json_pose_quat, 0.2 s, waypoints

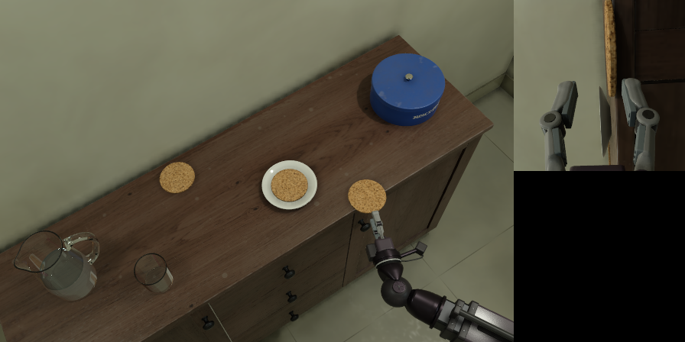R 665 160 15, 93 -38 -1, -1 1 -100, 35. Camera 275 620 1286, 46 -19 -86, -52 -85 -9
{"arm": {"position": [0.665, 0.160, 0.015], "rotation": [0.392, -0.396, 0.592, -0.582], "gripper": 0.035}}

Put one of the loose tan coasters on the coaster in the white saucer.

{"arm": {"position": [0.665, 0.160, 0.004], "rotation": [0.395, -0.393, 0.588, -0.587]}}
